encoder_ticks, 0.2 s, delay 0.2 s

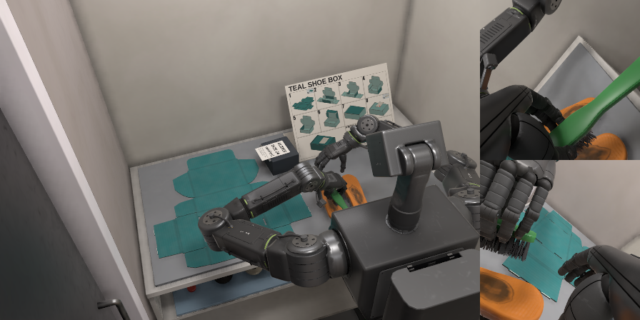R joints 61 33 -56 85 100 -70 -47, 535 -59 128, -4 20 -98, 6 98 19, 73, tips 12 -4 105, 17 82 105, 3 82 106, -11 82 102, -23 82 88. L joints 66 38 -75 123 62 -55 0, 423 -21 131, 21 -11 -97, -15 98 -15, 23, tips 12 -26 104, 17 -61 105, 4 -61 104, -10 -60 102, -23 -58 92. Torso joints 730. Base. Camera -482 440 1203, 73 -13 -67, -26 -96 -9
2737,2429,1406,3018,3183,1252,1518,73,12,-4,105,17,82,105,3,82,106,-11,82,102,-23,82,88,2793,2479,1196,3452,2756,1427,2051,23,12,-26,104,17,-61,105,4,-61,104,-10,-60,102,-23,-58,92,730,0,0,2048

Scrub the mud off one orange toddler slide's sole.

2737,2411,1388,3026,3155,1253,1493,73,12,-3,105,17,82,105,3,81,105,-11,82,102,-23,82,89,2809,2428,1139,3474,2660,1373,2029,8,14,-56,90,17,-40,98,3,-55,102,-10,-55,100,-23,-58,92,730,0,0,2048
